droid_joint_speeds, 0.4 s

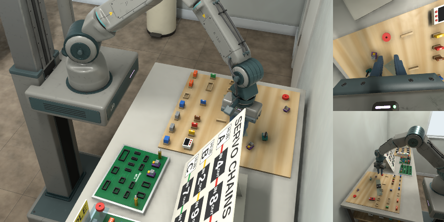R joints -15 46 -37 92 33 53 70, 610 -98 920, 0 0 -100, -97 25 0, 26. Torso joints 535. Base. Camera 653 -1046 1835, -21 71 -67, 96 28 0

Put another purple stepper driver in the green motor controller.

[0.03, 0.27, -0.06, -0.43, 0.12, 0.21, 0.60, 0.77, 0.000, 0.000, 0.000, 0.000]
